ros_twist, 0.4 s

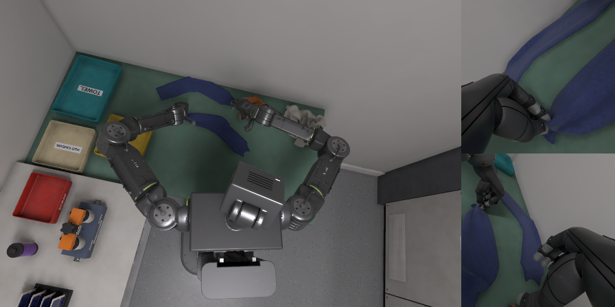R 544 -58 132, 14 11 -98, 76 62 18, 45, tips 13 10 104, 18 68 105, 3 68 105, -10 68 102, -23 70 91. L 582 186 20, 1 0 -100, -98 18 -1, 0, tips 10 -34 104, 18 -41 105, 4 -43 106, -11 -38 103, -23 -40 91. Base. Camera 6 103 1213, 30 -11 -95, -2 -99 11

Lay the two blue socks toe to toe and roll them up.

right_twist: {linear: {x: 0.000, y: 0.000, z: 0.000}, angular: {x: 0.00, y: 0.00, z: 0.00}}
right_gripper: {position: 0.045}
right_thumb: {thumb_x: 0.000, thumb_y: 0.000, thumb_z: 0.000}
right_index: {index_x: 0.000, index_y: 0.000, index_z: 0.000}
right_middle: {middle_x: 0.000, middle_y: 0.000, middle_z: 0.000}
right_ring: {ring_x: 0.000, ring_y: 0.000, ring_z: 0.000}
right_little: {little_x: 0.000, little_y: 0.000, little_z: 0.000}
left_twist: {linear: {x: -0.039, y: -0.006, z: 0.071}, angular: {x: 0.00, y: 0.00, z: 0.25}}
left_gripper: {position: 0.000}
left_thumb: {thumb_x: 0.000, thumb_y: 0.000, thumb_z: 0.000}
left_index: {index_x: 0.000, index_y: 0.000, index_z: 0.000}
left_middle: {middle_x: 0.000, middle_y: 0.000, middle_z: 0.000}
left_ring: {ring_x: 0.000, ring_y: 0.000, ring_z: 0.000}
left_little: {little_x: 0.000, little_y: 0.000, little_z: 0.000}
cmd_vel: {linear: {x: 0.000, y: 0.000}, angular: {z: 0.000}}
